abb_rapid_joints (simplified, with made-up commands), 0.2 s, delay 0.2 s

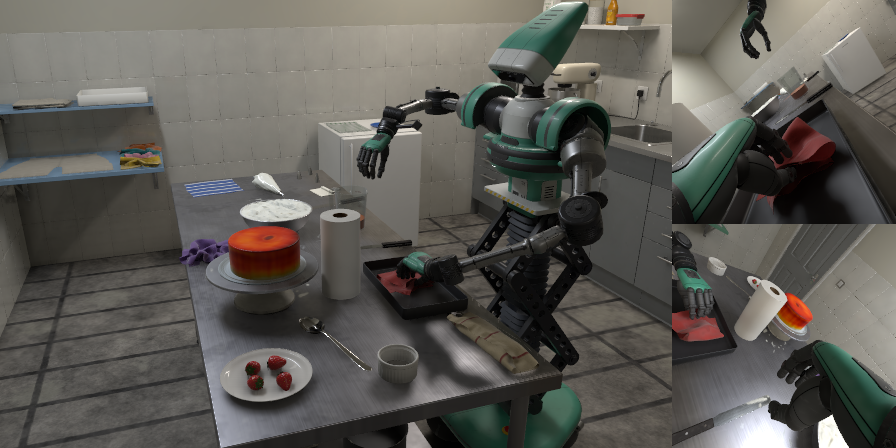R joints 31 90 -30 131 82 -43 10, 420 -229 1094, 14 10 -99, 81 56 17, 32, tips 15 23 124, 21 70 126, 4 71 125, -12 71 122, -28 73 109. L joints 41 49 -65 78 141 -53 -102, 444 118 873, 5 -53 -85, -8 84 -53, 13, tips 16 -36 125, 21 -65 127, 4 -64 126, -13 -64 122, -29 -64 110. Torso joints 350. Base. Camera 1142 1490 1594, -30 -89 -34, -95 33 -1
T_ROB_R: MoveAbsJ [31.5,89.6,-30.5,131.2,81.6,-43.1,10.2], v10, fine, tool0;
T_ROB_R: g_MoveTo 32.2;
T_ROB_R: Set_thumb [15.1,23.3,124.3];
T_ROB_R: Set_index [21.1,70.3,125.5];
T_ROB_R: Set_middle [3.8,70.6,125.4];
T_ROB_R: Set_ring [-12.4,70.6,121.5];
T_ROB_R: Set_little [-27.5,72.8,109.0];
T_ROB_L: MoveAbsJ [40.6,49.2,-64.8,78.4,140.6,-53.1,-101.7], v10, fine, tool0;
T_ROB_L: g_MoveTo 12.7;
T_ROB_L: Set_thumb [15.8,-36.3,124.7];
T_ROB_L: Set_index [21.3,-64.5,126.6];
T_ROB_L: Set_middle [3.8,-63.6,126.2];
T_ROB_L: Set_ring [-13.1,-64.0,122.2];
T_ROB_L: Set_little [-29.1,-64.4,110.5];
Set_torso [350.2];
Set_base [0.0,0.0,0.0];

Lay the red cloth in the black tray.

T_ROB_R: g_MoveTo 32.7;
T_ROB_R: Set_thumb [14.8,23.2,124.3];
T_ROB_R: Set_index [20.8,70.7,125.9];
T_ROB_R: Set_middle [3.8,70.5,125.5];
T_ROB_R: Set_ring [-12.9,70.2,121.5];
T_ROB_R: Set_little [-27.3,72.6,108.8];
T_ROB_L: MoveAbsJ [40.1,51.0,-63.7,78.5,141.3,-54.9,-102.2], v60, fine, tool0;
T_ROB_L: g_MoveTo 30.6;
T_ROB_L: Set_thumb [14.8,-24.4,124.5];
T_ROB_L: Set_index [21.3,-69.5,125.6];
T_ROB_L: Set_middle [3.8,-70.4,125.5];
T_ROB_L: Set_ring [-12.1,-70.0,121.2];
T_ROB_L: Set_little [-27.5,-72.0,108.9];
Set_base [0.0,-0.1,0.0];
